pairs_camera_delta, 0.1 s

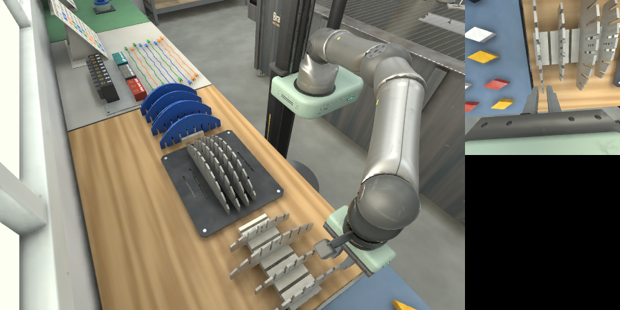R 227 216 527, 3 67 74, -50 -63 59, 16. Base. Camera 674, -2 -67 -74

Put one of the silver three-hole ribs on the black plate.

position x=-7 y=+4 z=-1 rotation rx=-1.2 ry=-1.2 rz=+1.1 | base forward=+0 left=+0 turn_left=+0.0
